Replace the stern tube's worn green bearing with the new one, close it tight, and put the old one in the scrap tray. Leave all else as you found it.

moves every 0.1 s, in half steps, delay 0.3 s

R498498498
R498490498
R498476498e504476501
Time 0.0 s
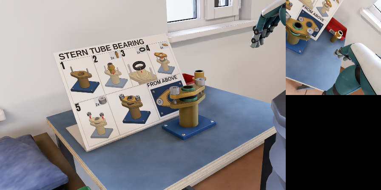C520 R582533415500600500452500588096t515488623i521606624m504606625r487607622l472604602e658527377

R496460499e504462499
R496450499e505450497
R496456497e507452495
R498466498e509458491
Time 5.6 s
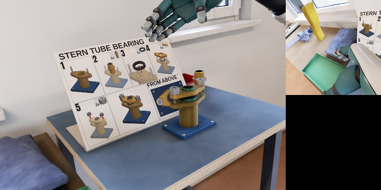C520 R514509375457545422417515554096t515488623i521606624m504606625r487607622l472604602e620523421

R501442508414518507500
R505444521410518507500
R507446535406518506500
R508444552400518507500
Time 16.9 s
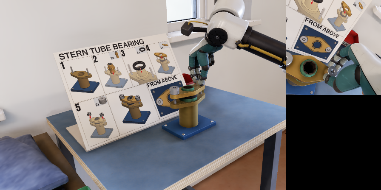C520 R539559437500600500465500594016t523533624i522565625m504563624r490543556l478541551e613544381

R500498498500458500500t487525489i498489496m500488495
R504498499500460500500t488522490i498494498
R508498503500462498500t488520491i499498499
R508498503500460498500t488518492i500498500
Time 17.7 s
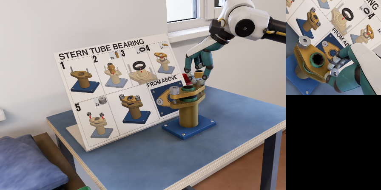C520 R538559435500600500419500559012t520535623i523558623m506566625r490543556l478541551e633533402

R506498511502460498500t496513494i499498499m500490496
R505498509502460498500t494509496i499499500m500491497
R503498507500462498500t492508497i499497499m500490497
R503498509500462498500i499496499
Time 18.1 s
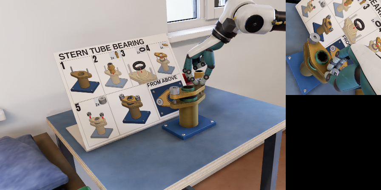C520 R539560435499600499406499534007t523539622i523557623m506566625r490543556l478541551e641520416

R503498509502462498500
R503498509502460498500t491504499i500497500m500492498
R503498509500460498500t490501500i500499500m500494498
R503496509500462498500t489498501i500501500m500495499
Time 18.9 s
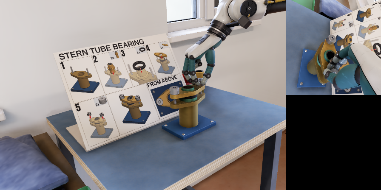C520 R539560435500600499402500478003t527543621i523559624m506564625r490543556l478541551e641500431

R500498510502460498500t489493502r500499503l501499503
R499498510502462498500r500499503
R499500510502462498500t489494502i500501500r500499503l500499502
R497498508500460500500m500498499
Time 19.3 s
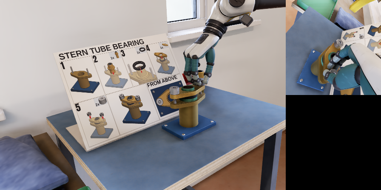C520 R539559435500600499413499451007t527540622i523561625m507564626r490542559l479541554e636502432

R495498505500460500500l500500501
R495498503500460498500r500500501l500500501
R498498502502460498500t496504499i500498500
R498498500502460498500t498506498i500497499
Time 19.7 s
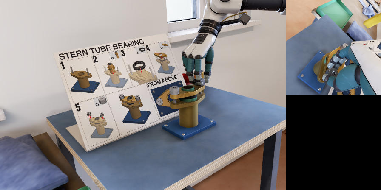C520 R540559437499600500430499429018t522531625i523563625m507565626r490541562l478539556e630509430

R498498500500460498500t499509498i499495499r500500499l501500499
R500498500500460498500t499510497m499497499r500501498l501501498
R500498500500460498500t500514496i499494498m499496499r500500497
R498498498500468498500t501518494i499492497m500494498r500500497l500500498
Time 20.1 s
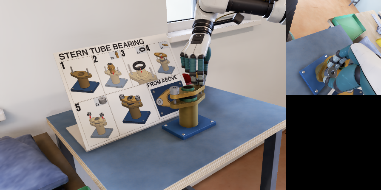C520 R539559437499600500450500414021t519529625i524564626m507565626r490541563l478539557e620515428

Rt500518494i499491497m500493498r500500497l500500498
Rt499520493i499490497m500493498l500501498
R500496498t498521493i498489497r500501498l500501498
R500496498500498500500r500501498l500501498
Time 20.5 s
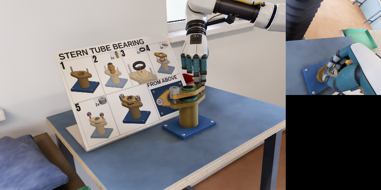C520 R539559437500600500478499403017t523531624i523564625m506564625r490541560l479540555e610520425

Rt497514496i499492498m500496499l500501498
Rt497511497i499493498m500497499r499501498
Rt498506498i499496499m500498499r500501500
Rt500501500i500499500m500499500r500500501l500499501
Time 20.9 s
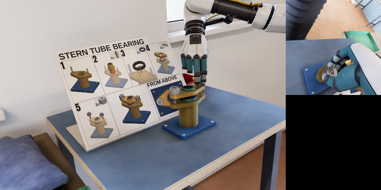C520 R539559437500600499480499402016t524532624i523563626m506563625r490542557l478541552e609520424

Rt500499500i500502500m500502500
Rt500497500i500504500m500504500
Rt498492500i500509500m500509500r500499502l500500502
Rt493489500m500508500l501498503
Rt493493500m501505500r500497504l501497503
Rt494497500r500498504l501498503
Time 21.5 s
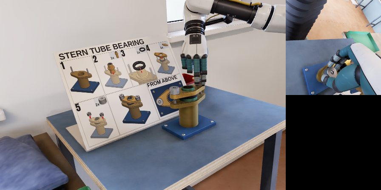C520 R539559437500600499480499402024t525528625i523567626m505567626r490542558l478541552e609520424

Rt496500500
Rr500500502l501500502
Rr500500502
Rl500500501
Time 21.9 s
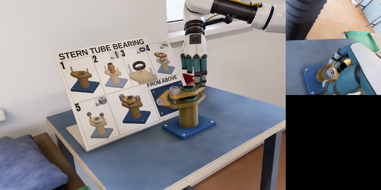C520 R539559437500600499480499402039t517520625i524574626m506573626r490539562l479538556e609520424

Rr500500502l500500501
Rr500501501
Rr500501501l500501501
R500498498502508500500
R500498498502522500500l500501501
R503496496500534500500
R503496496500540500500
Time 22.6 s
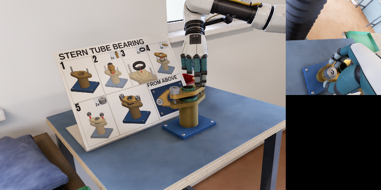C520 R539559437500600499480499402038t515520625i524574626m506573626r491540565l479538559e609520424

R501498496500540500500
R501498496500538500500
R501496496500540500500
R501496496500540500500
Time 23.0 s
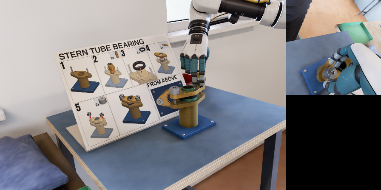C520 R539559437500600500464500407038t515520625i524574626m506573626r491540566l479539559e617517427

R498498498500540502500
R498498498500538502500
R498498498500538500500
R498496498500538500500
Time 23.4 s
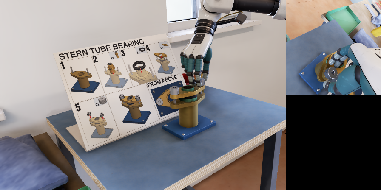C520 R540559437501600500436501423038t515520625i524574626m506573626r491540566l479539560e627511430

R498496498500540500500
R498498498500538500500
R499500496500538500500
R499498496502538500500
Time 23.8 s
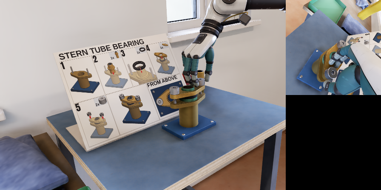C520 R539559437500600500417500445038t515520625i524574626m506573626r491540566l479539560e634504432

R498498498502540500500
R498498498500540500500
R498498498500540500500
R496498497500540500500
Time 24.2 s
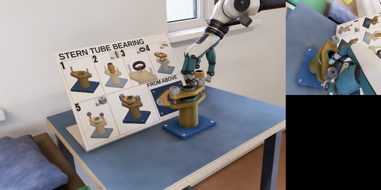C520 R539559437500600500405500470038t515520625i524574626m506573626r491540566l479539560e639499432

R496498497500540500500
R498498498500538500500
R498498498502538500500
R498498498502540500500
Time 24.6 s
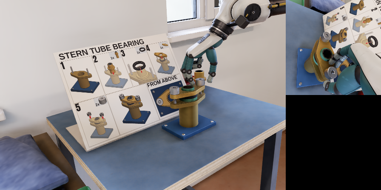C520 R539559437500600500400500498038t515520625i524574626m506573626r491540566l479539560e642503429

R497498495500540500500
R496498497500538498500
R496500497500538498500
R496498497500538500500
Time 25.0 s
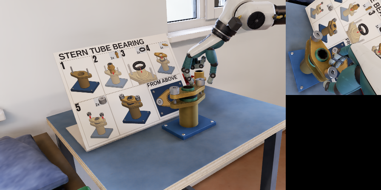C520 R539559437500600500404500527038t515520625i524574626m506573626r491540566l479539560e643515420

R498498498500538500500
R498498498502540498500
R498500498502540498500
R498498498500538498500
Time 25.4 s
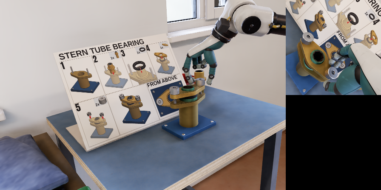C520 R539559436499600499415500553038t515520625i524574626m506573626r491540566l479539560e637528407

R498498500500538498500
R496498499500538500500
R498500500500538500500
R498498500502540498500
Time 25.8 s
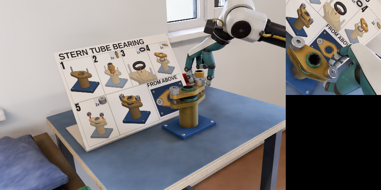C520 R539559436500600500431500572038t515520625i524574626m506573626r491540566l479539560e627539394

R498498498502540498500
R496498497500540500500
R498498500500538500500
R498498500500538498500
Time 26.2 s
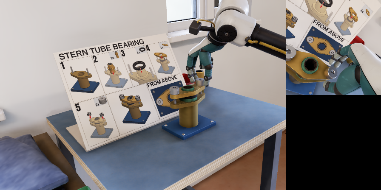C520 R539559437500600500457500590038t515520625i524574626m506573626r491540566l479539560e616543384

R498496498500538498500
R498496498500538500500
R498498498500540500500
R498498498500540498500
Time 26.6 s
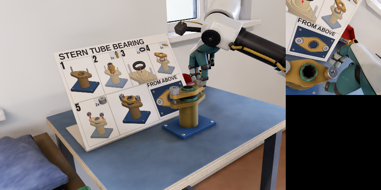C520 R539559437500600500484500599038t515520625i524574626m506573626r491540566l479539560e607545377

R498496498500532498500
hold
R500498498500504500500
R500498498
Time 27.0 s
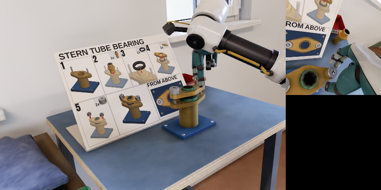C520 R539559437499600500509500600038t515520625i524574626m506573626r491540566l479539560e598545375

hold
R500498498t500506500i500493500m500494500
R502500498
R504500499t500506500i500493500m500494500
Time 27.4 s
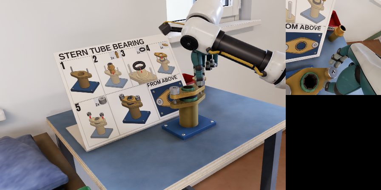C520 R539559437500600500520500598038t515520625i524574626m506573626r491540566l479539560e596545375

Rt500505500i500493500m500494500
Rt500505500i500493500m500494500
Rt500502499i500498499m500494499
Rt501518494i498489496m499491496r499500499l500500499
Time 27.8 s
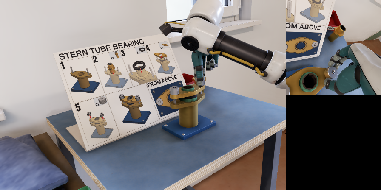C520 R539560437500600499520500598026t515526625i524567626m506567626r491540566l479539560e597545375

R499498496500496500500t504538483i497479492m499483491r499500497l500500497
R499496496502486500500t505544477i496475490m499479489r500500497l501500497
R501496496502480500500t504538482i496478491m499483491r500500497
R498496498500476500500t505541478i495476489m499480489r500500497l501501498
R498496498500480500500t505545474i495473487m499478487l500500498
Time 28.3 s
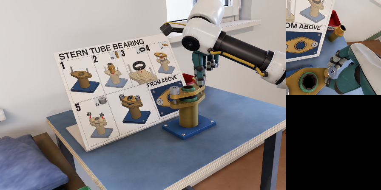C520 R539560437500600499519500598018t515529624i524563626m506563625r490540564l479539558e597545375

R500496498500488500500t505549470i496469485m499476486r500500497l500500498
Rl500500498
R498496498t503548470i493471486r500501497l500501498
Rl500501498
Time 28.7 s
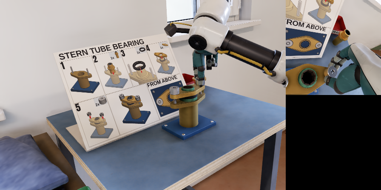C520 R539560437500600500504500600018t518530624i522564626m506562625r490540561l479540555e601545375

R496496497500496502500
R498496498500486502500
R498496498500478500500t502548470r500501499l500501499
R496496497500474500500
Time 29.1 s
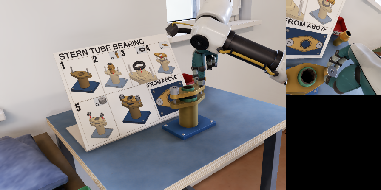C520 R540560437501600500503500600017t519531624i526563626m507563625r490541558l478541552e601545375

R496496497498478502500
Rt499548470r499502499
R496496497500494500500
hold
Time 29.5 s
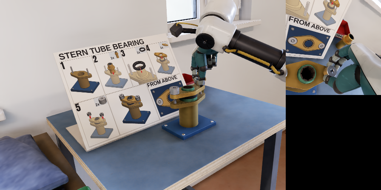C520 R540560437500600500491500600017t521531624i526563626m507562625r490541556l478542551e605545376

hold
R496496497500490502500
R496496497500480502500
R496496497498474500500t499548470
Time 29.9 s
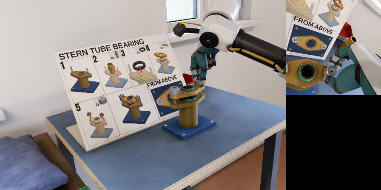C520 R540560437500600500486500599017t521531624i526563626m507562625r490543556l478542551e607545377

R496496497498476500500
R496496497500484500500
R500496498
Rt512547472i493475488m497472485
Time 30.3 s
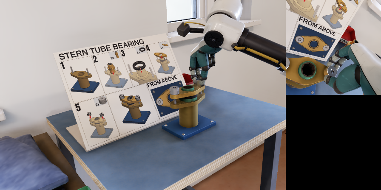C520 R540560437500600500475500597017t518531624i526563626m507563625r490543556l478542551e610545379

hold
R506496499500500500500t517546472m497471484
R506494501500492500500
R506494501500482498500t518546472i493476488
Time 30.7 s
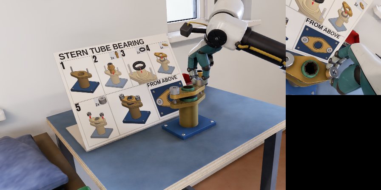C520 R538560436500600500468500595014t505533622i526558625m508566625r490543556l478542551e612545380

R504494501500476498500
R504496501500478498500t517547471i493475487
R502496500500486500500
Rt516548470i493473486
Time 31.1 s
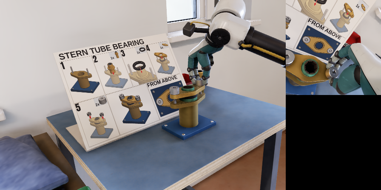C520 R539560437499600500462500592015t507532623i526559625m506565625r490543556l478542551e615544382

hold
hold
R500496498500484498500t510543476i496473488m500477488l500500499
R498496498500468500500t507537482i497476490m500481490r500501498l500501498
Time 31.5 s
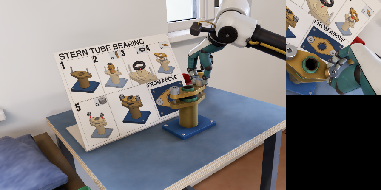C520 R539560437499600500452500588016t511531623i525561625m505564625r490543556l478542551e619543385

R498496498500462500500t504530487i498480492m502486492
R497496495500460500500t500522492i496484494m503491495
R495496495500460500500i493483493r500500501l501500501
R495496495498460500500i495483494
